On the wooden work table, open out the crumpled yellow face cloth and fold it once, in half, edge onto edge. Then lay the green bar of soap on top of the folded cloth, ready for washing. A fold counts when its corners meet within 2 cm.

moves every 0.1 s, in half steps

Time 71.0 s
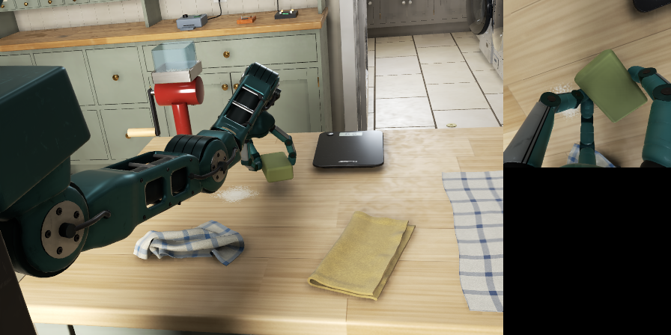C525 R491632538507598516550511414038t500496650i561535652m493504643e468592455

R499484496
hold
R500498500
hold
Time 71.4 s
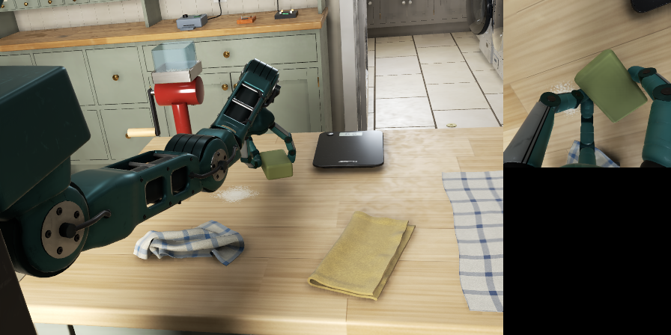C525 R491631537506598516550511414038t500496650i561535652m493504643e468592455

hold
R500488500e500492500
R500472500e500476500
R500458498e500462500
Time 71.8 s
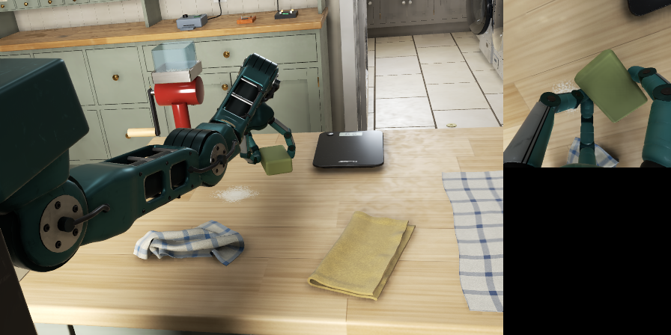C525 R491627538506598516550511414038t500496650i561535652m493504643e468589455

R500452498e500456500
R500460498e500460500
R500472500e500470500
Re498486500
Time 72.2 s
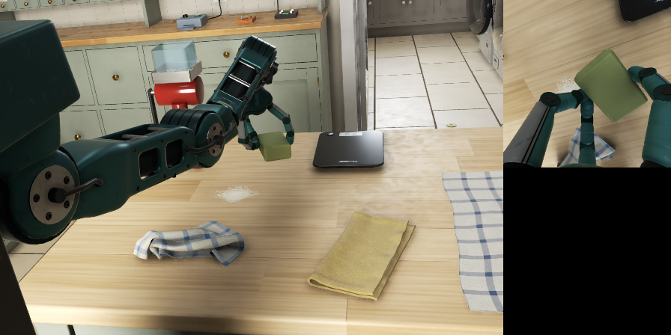C525 R491620537506598516550511414038t500496650i561535652m493504643e468581455

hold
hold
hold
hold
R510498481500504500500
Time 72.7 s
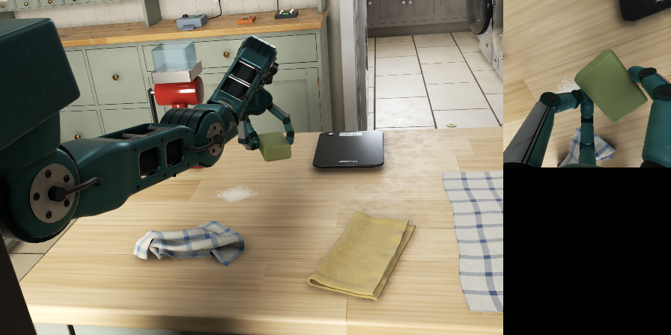C525 R491620537506598516550511414038t500496650i561535652m493504643e468581455

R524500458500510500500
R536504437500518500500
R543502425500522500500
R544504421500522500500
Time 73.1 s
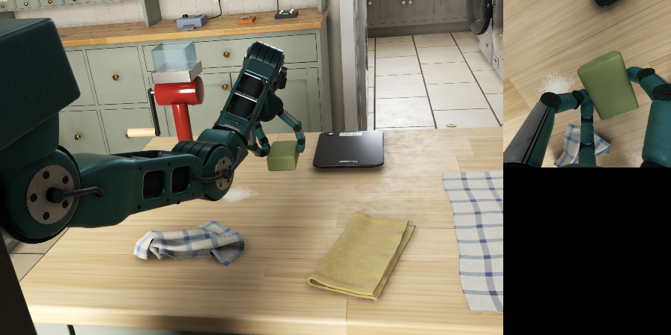C525 R498620525508598516540512409025t500499648i545526653m492505643e470595449

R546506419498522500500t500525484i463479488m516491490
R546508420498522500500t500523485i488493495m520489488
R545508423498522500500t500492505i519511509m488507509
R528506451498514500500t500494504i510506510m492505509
